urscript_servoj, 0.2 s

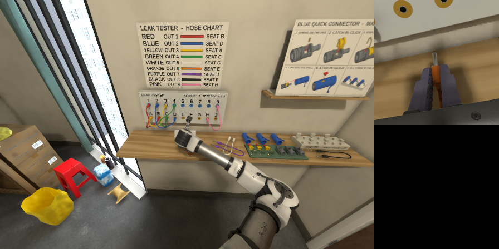R joints 60 78 -83 117 -151 72 65, 867 -34 919, 86 -8 -50, -10 -100 0, 12. Torso joints 553. Base. Camera 259 -6 1365, 84 -5 -54, -6 -100 0
servoj([1.0490, 1.3686, -1.4545, 2.0461, -2.6272, 1.2508, 1.1343])
rq_move(227)
set_torso([0.553])
set_base([0.000, 0.000, 0.0000])

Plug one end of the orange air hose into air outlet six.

servoj([1.0703, 1.4559, -1.3600, 2.0703, -2.4921, 1.2924, 1.1037])
rq_move(255)
set_base([0.000, 0.000, 0.0003])
